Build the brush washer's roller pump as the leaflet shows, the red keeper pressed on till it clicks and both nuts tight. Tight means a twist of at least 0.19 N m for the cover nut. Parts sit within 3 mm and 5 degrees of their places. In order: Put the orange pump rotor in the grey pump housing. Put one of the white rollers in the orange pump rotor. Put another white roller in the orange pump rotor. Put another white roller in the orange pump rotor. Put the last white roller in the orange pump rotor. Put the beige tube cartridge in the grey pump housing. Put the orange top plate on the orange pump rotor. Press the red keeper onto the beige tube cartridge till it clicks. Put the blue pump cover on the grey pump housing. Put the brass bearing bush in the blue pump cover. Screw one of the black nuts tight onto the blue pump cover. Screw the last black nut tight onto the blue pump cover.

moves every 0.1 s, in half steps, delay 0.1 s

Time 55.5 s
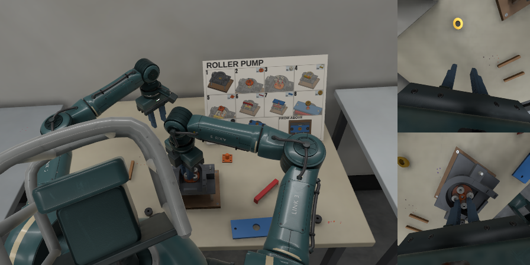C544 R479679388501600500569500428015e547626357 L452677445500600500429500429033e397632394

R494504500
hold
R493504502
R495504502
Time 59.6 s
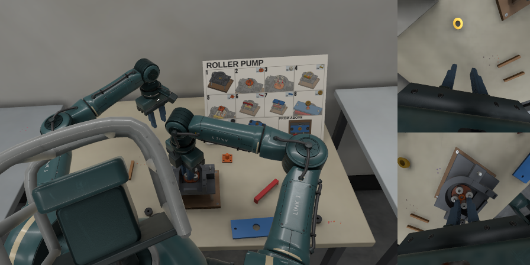C544 R479679387500600501568501427015e548626357 L452677445500600500429500429033e397632394

R496504499
hold
R496504499
hold
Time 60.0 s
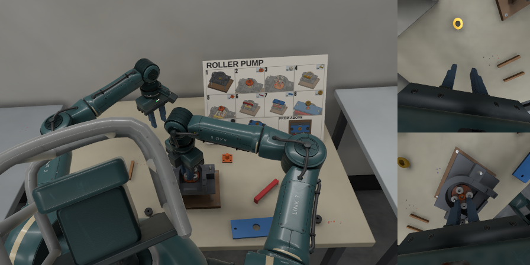C544 R479679387500600501568500427015e548626357 L452677445500600500429500429033e397632394

R498504499499502502500
R497504501499504502500
R498504499499500502500
R498504499500494500500
R498504499500492500500
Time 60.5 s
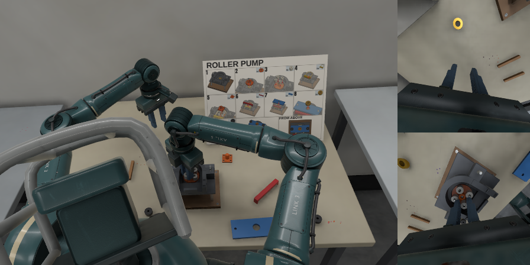C544 R479679388499600501568501427015e548627357 L452677445500600500429500429033e397632394

R500504500500498500500
R500504500499504502500
R498504499499506502500
hold
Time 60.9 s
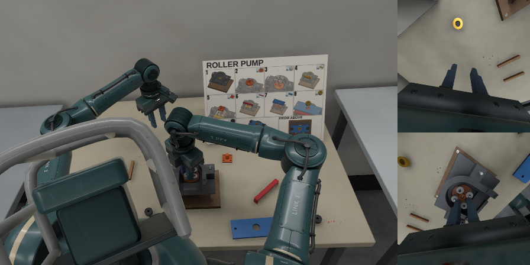C544 R479679388499600501569501427015e548627357 L452677445500600500429500429033e397632394

R500506500498496499500
R501504498498492499500
R499504497500496500500
R498504499500502500500
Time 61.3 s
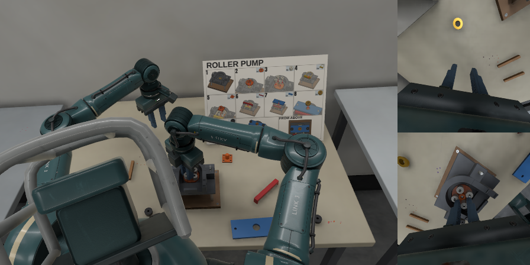C544 R479679387500600500570500428015e548627357 L452677445500600500429500429033e397632394

R498504499500508500500
hold
R499504502499498502500
R498504499499492502500
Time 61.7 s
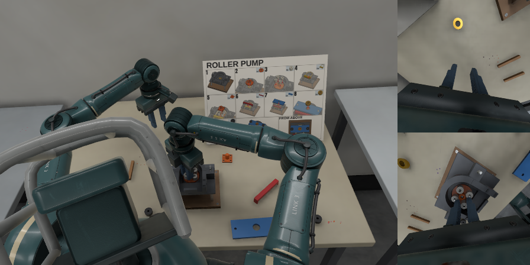C544 R479679388500600501567501426015e548627357 L452677445500600500429500429033e397632394

hold
R499504502500500500500
R501504503500506500500
R499504502
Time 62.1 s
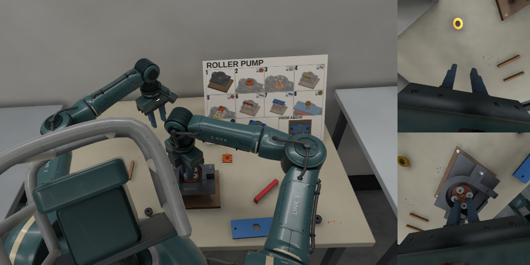C544 R479679388500600500569500427015e548627357 L452677445500600500429500429033e397632394

R499504502500500500500
R502504501500494500500
R503504499499492502500
R503504499499498502500
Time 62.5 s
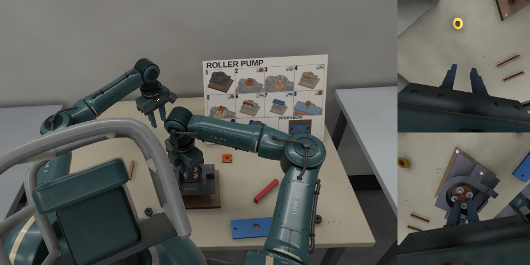C544 R479679388500600500569500427015e548627357 L452677445500600500429500429033e397632394

R501504498500506500500
R501506498500508500500
R501504498500502500500
R500504496498496499500
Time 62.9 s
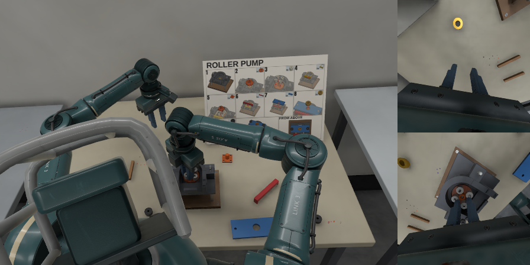C544 R479679388499600501567501426015e548627357 L452677445500600500429500429033e397632394

R497504497498492499500
R496504499498496499500
R496504499500504500500
R496504499499508502500
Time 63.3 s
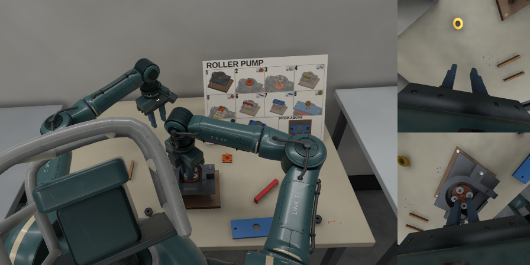C544 R479679387500600500569500428015e548627357 L452677445500600500429500429033e397632394

R496504500499504502500
R496504500499496502500
R497504501500492500500
R497504503
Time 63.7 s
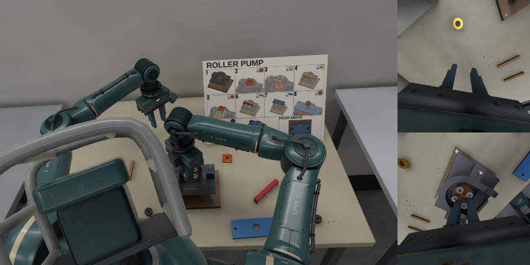C544 R479679388500600501568501427015e548627357 L452677445500600500429500429033e397632394

R497504503499500502500
R499504502499506502500
R501504503
R501504503500500500500
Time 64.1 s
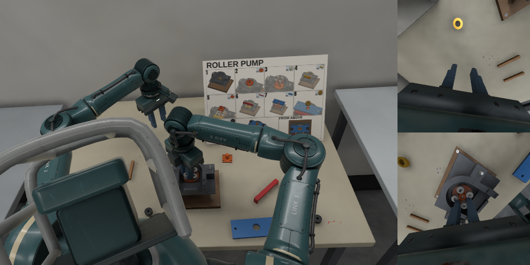C544 R479679388500600500567500426015e548627357 L452677445500600500429500429033e397632394

R502504501500494500500
R504504500502492501500
R504504500502498501500
R504506500500506500500
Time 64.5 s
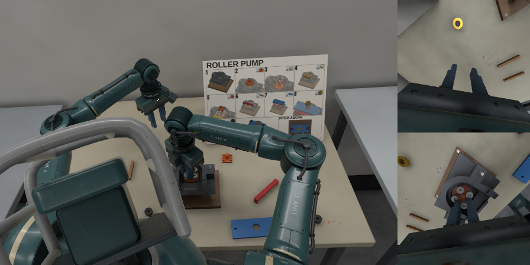C544 R479679388499600500570501428015e548627357 L451677445500600500429500429033e397632394

R503506497498508499500
R501504496498502499500
R501504496498494499500
R502504494
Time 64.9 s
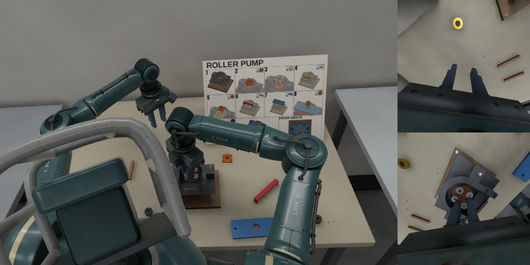C544 R479679388499600501568501427015e548627357 L452677445500600500429500429033e397632394

R500504494
R498504495498504499500
R496506494498506499500
R496504494
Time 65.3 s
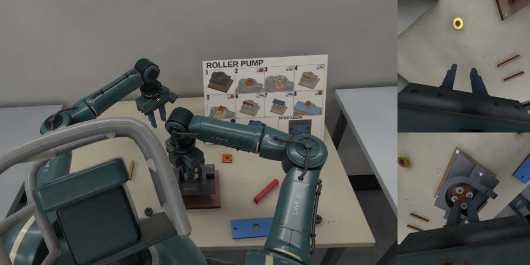C544 R479679387500600501568501427015e548627357 L452677445500600500429500429033e397632394

R496504494497496501500
R494504493497492501500
R491504495
R491504496497502501500
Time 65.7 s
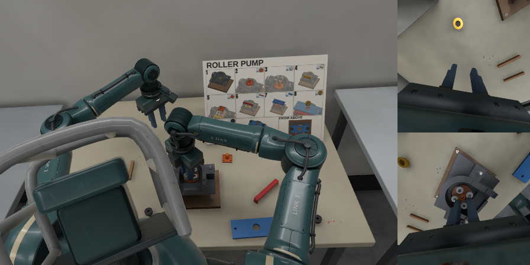C544 R479679387500600501569501428015e548627357 L452677445500600500429500429033e397632394

R493504497
R496504499499502504500
R498504499
R500504500
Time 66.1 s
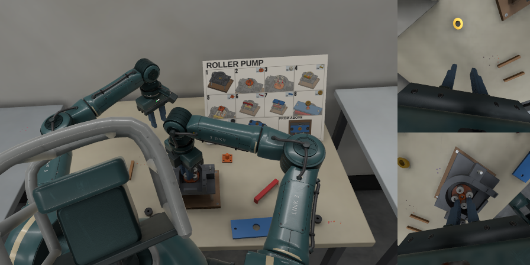C544 R479679387500600501568500427015e548627357 L452677445500600500429500429033e397632394

hold
R502504501
hold
R502504501500502500500
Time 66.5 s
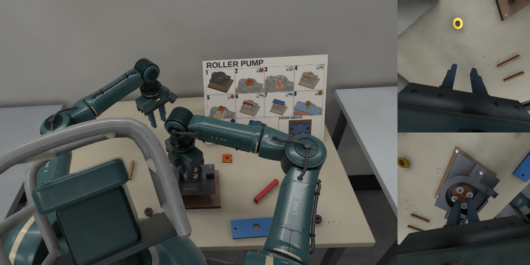C544 R479679388499600500568501426015e548627357 L451677445500600500429500429033e397632394

hold
R501504503500504500500
R501504503500500500500
R501506503500494500500
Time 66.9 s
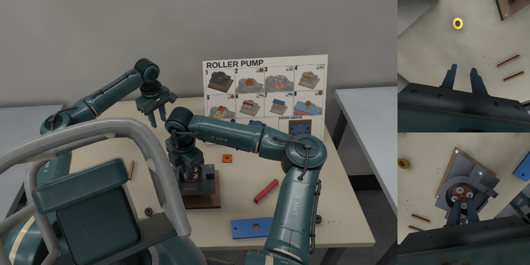C544 R479679388499600501567501425015e548627357 L452677445500600500429500429033e397632394

R504504501500492500500
hold
R503504503500504500500
R504506501500508500500
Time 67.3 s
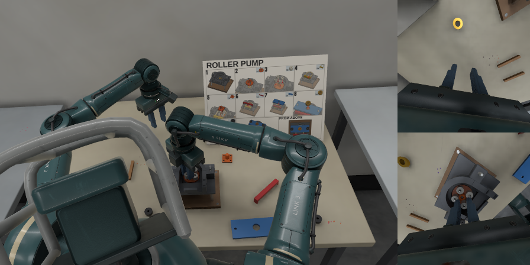C544 R479679388499600500569501428015e548627357 L452677445500600500429500429033e397632394

R506504502
R506504500501498498500
R504504500499494497500
R504506500
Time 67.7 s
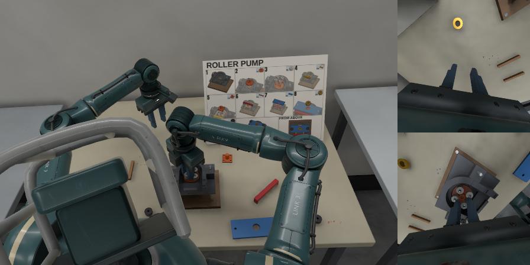C544 R479679388499600501568501427015e548627357 L451677445500600500429500429033e397632394

R506504500500502500500
R506504500500506500500
R504506500
R505506498
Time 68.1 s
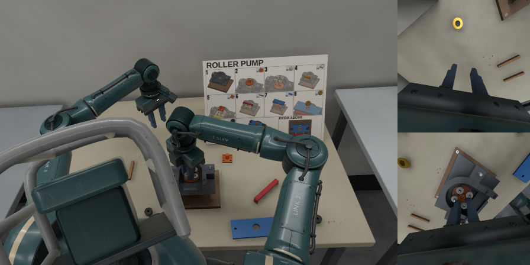C544 R479679388498600501568501426015e549627357 L451677445500600500429500429033e397632394

R507504498499496497500
R507504498499494497500
R504506500499500497500
R504506500498506499500
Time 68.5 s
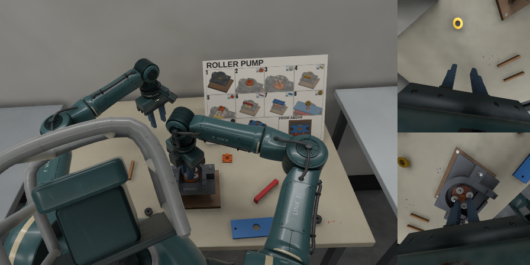C544 R479679388499600501569501428015e549627357 L451677445500600500429500429033e397632394

R504506500500504500500
R502506501
R502506501500500500500
R502504501
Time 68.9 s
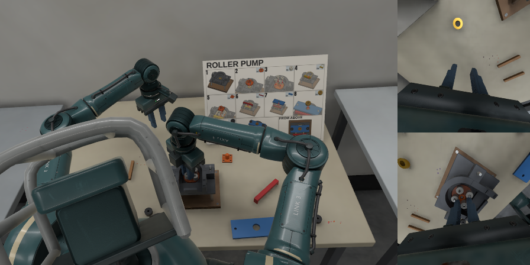C544 R479679388499600501568502426015e549627357 L452677445500600500429500429033e397632394

hold
hold
R502504501499502502500
R502502501
R502498501500500500500
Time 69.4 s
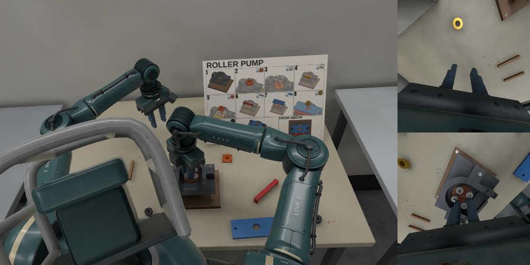C544 R479679388498600501567502426015e549627357 L452677445500600500429500429033e397632394

R501498503501496498500
R501500503500494500500
R502500501500496500500
hold
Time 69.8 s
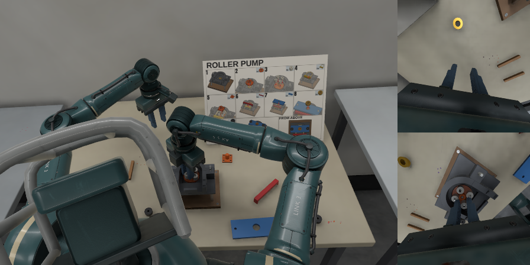C544 R479678388498600500569502428015e549627357 L452677445500600500429500429033e397632394

hold
hold
R499492502499502497500
R499486502499504497500
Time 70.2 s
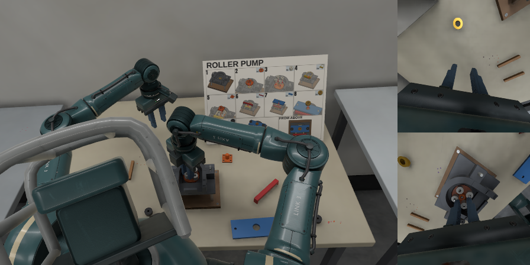C544 R479678388498600500569501428015e549627357 L452677445500600500429500429033e397632394

R499480502
R498478499499502497500
R498480499
R498486499
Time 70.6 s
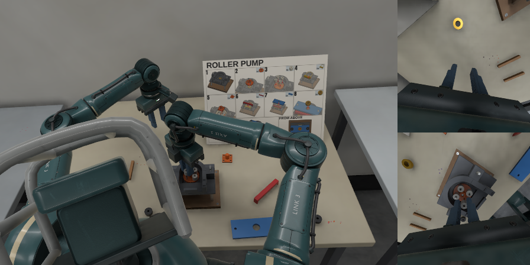C544 R479674388500600500568500426015e547625357 L452677445500600500429500429033e397632394

R500492500
R500494500
R498496499501500498500
hold
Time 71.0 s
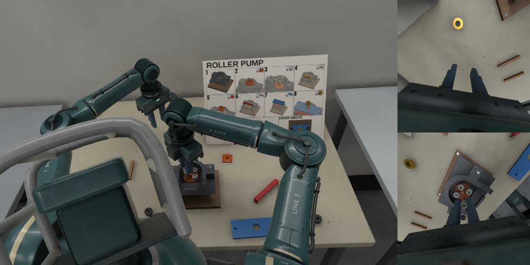C544 R479672388500600500568499426015e547624357 L452677445500600500429500429033e397632394

R500500500
hold
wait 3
R512474502
R528450504
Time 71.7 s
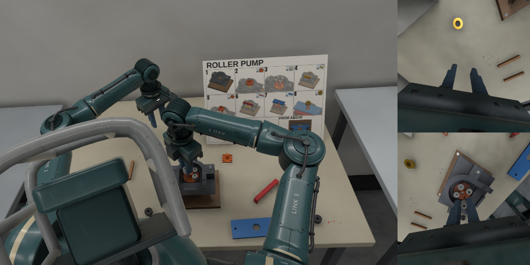C544 R479672388501600500568499426015e547624357 L452677445500600500429500429033e397632394

R566454508
R602478513
R620496518499498502500
R622508516
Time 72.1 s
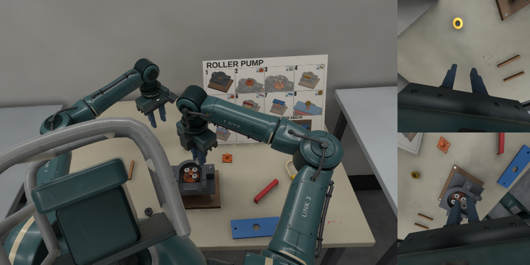C544 R492664390501600500568500426015e556621352 L451677445500600500429500429033e397632394

R622516516
R622522516
R622526516501498498500
R620528516e550518453
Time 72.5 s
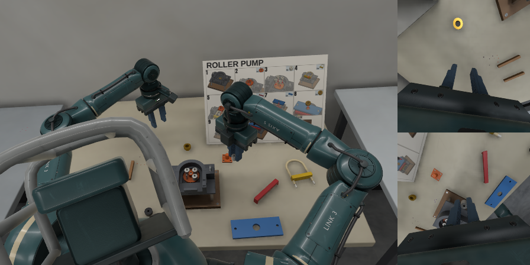C544 R522668394500600500568500427015e575627340 L452677445500600500429500429033e397632394

R620528518500498500500e543516454
R620528518e534512462
R620530518
R618528517
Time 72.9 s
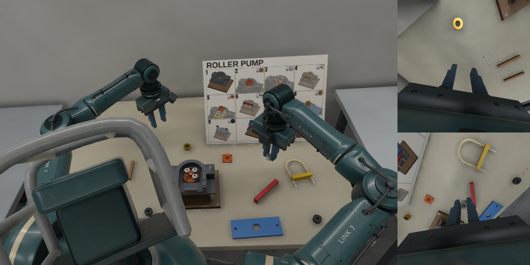C544 R544673397500600499569500428015e581630333 L452677445500600500429500429033e397632394

R620528518501498498500
R620530518
R618534517
R611540517502500501500
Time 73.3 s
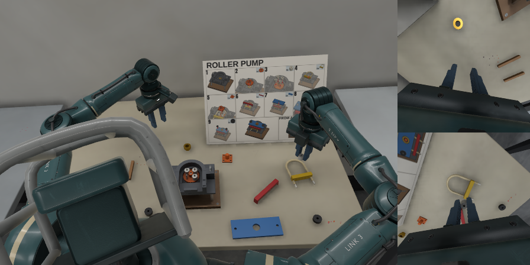C544 R570680400500600499570499429015e585633328 L452677445500600500429500429033e397632394

R587562514
R556584511
R523576507501498498500
R507552503
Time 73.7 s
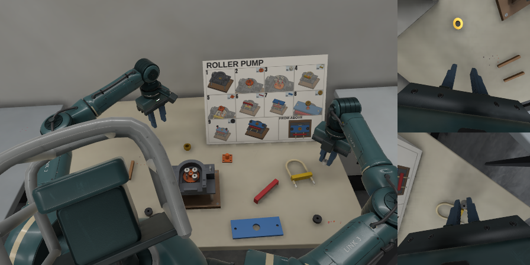C544 R589692403499600499570500429015e585639328 L452677445500600500429500429033e397632394

R499522502
hold
hold
R498500499
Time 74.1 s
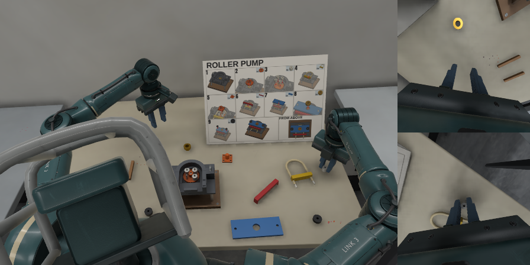C544 R590699403500600500571500429015e585642328 L452677445500600500429500429033e397632394

hold
R500502500
R500506500
R500510500
R500512500
R500512500
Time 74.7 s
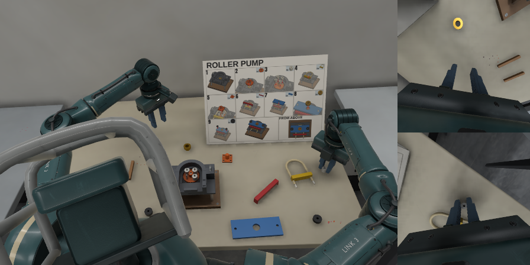C544 R590700403500600500571500429015e585642328 L452677445500600500429500429033e397632394

R500500500
hold
hold
hold
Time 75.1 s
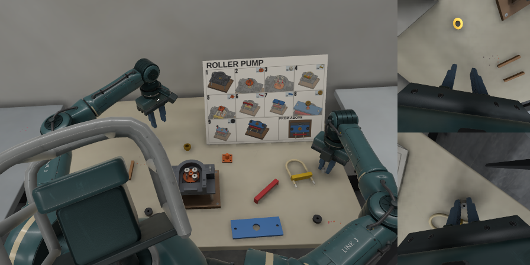C544 R590701403500600500571500429015e585642328 L452677445500600500429500429033e397632394

hold
hold
R500500500500500500515
R500500500500502500513
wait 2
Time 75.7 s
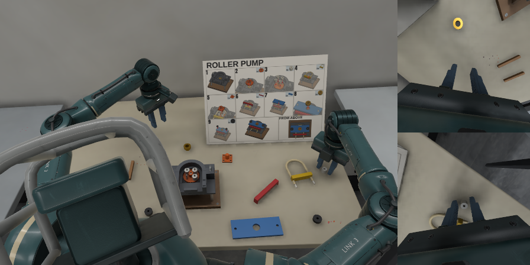C544 R590701403500600500570500429028e585642328 L452677445500600500429500429033e397632394

R500500500500500500506
R501486498
R501470498
R501464498
R501470496
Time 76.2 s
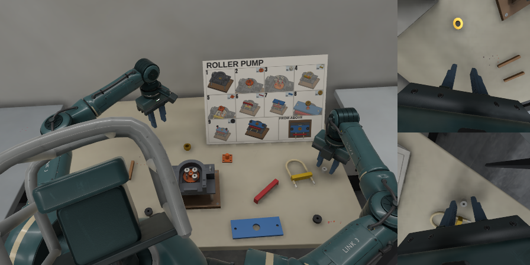C544 R590697403500600500570500429034e585640327 L452677445500600500429500429033e397632394

R501480498
R501488498
hold
hold
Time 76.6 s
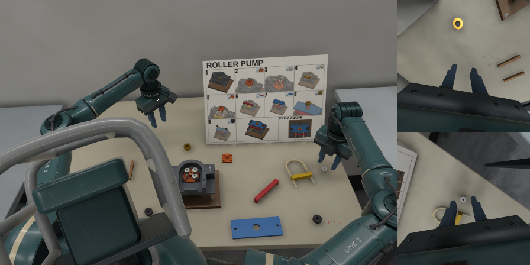C544 R590693402500600500570500429034e586639327 L452677445500600500429500429033e397632394

hold
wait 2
R501520503501500498500
R501538503
R501540503
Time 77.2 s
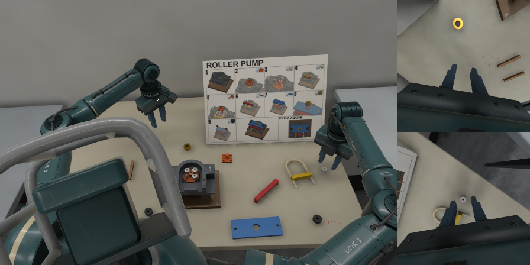C544 R590694402500600500570500429034e586640327 L452677445500600500429500429033e397632394

R502526501
R500514500502500501500
hold
R500500500
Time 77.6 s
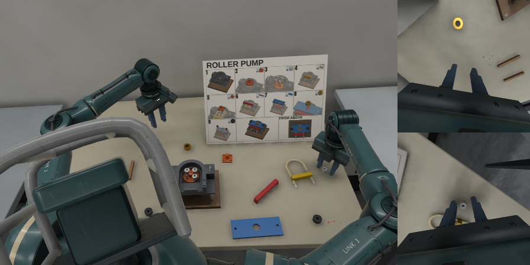C544 R590701402500600500570500429034e586642327 L452677445500600500429500429033e397632394

R500500500500500500466
hold
hold
hold
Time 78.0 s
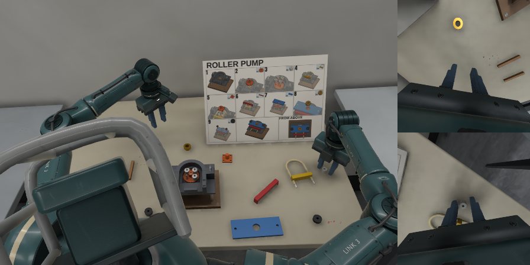C544 R590701402500600501570500429024e586642327 L452677445500600500429500429033e397632394

hold
hold
hold
hold
R500476500
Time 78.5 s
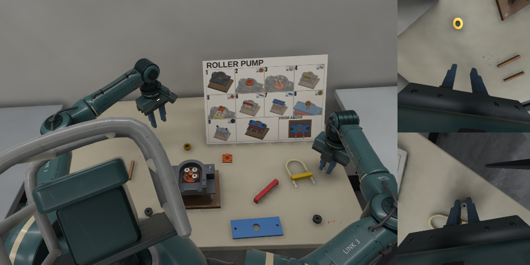C544 R590701402500600501570500429015e586642327 L452677445500600500429500429033e397632394

R496450500
R474424496
R446416490
R413428486
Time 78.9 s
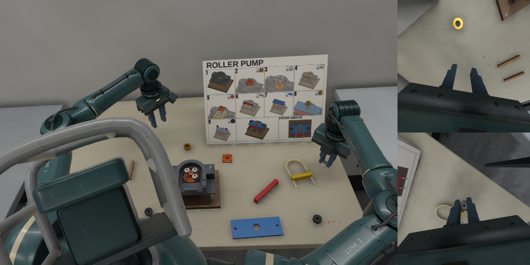C544 R585687402500600501570500429015e586637326 L452677445500600500429500429033e397632394

R391454484
R379468482497500501500
R378470484
R376468483e482482525
